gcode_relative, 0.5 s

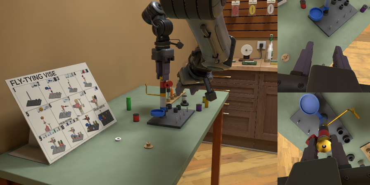R 301 -191 200, 0 0 -100, 80 -60 0, 29. L 174 36 199, 38 -67 -64, -87 -49 0, 42. Base. Camera 58 954 424, 29 -93 -24, -96 -29 -3

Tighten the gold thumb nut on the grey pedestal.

T1 G91 G1 X0.0 Y0.0 Z0.0 A0.0 B0.0 C-39.1 S26.5
